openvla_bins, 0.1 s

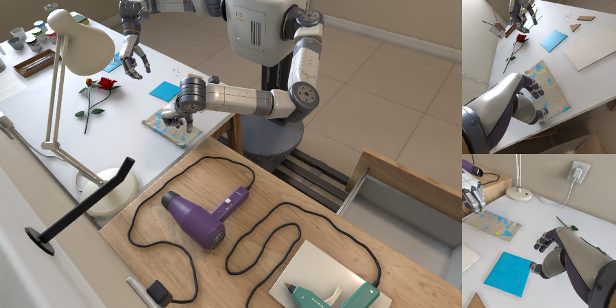R -341 -315 1061, 41 74 53, -58 66 -47, 31, tips 15 24 124, 24 69 125, 6 70 125, -10 40 66, -21 39 59. L -158 -93 916, 6 61 79, 77 47 -43, 30, tips 15 -24 125, 24 -69 126, 6 -70 125, -10 -40 66, -21 -39 60. Base. Camera 1445, -8 -62 -78

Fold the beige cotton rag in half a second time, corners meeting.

128 128 128 128 128 128 83 128 128 128 128 128 128 128 128 128 128 128 128 128 128 128 128 133 133 128 128 128 80 128 128 128 128 128 128 128 128 128 128 128 128 128 128 128 128 128 128
